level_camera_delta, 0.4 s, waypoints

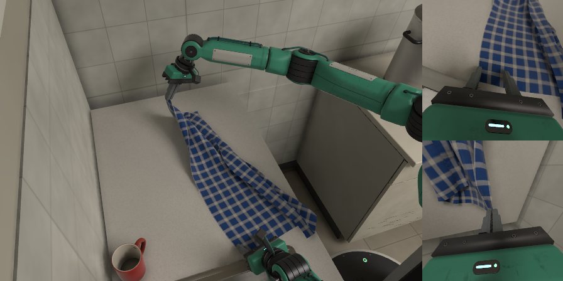R -148 825 948, -44 89 -16, -68 -44 -59, 2. L 119 955 435, -39 66 65, 86 0 51, 50. Camera 973, 1 75 66, 100 -1 0

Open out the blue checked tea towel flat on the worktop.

R500500500500500500502 L503502502500500500491
